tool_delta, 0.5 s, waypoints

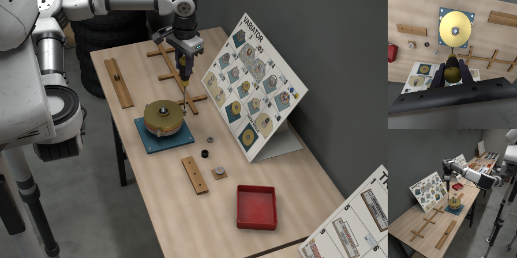R -6 889 1113, 0 100 0, -67 0 74, 31. Base. Camera 1982, 2 72 70, 100 -3 0

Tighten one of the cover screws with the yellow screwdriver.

R498499505500500380469 B500500500
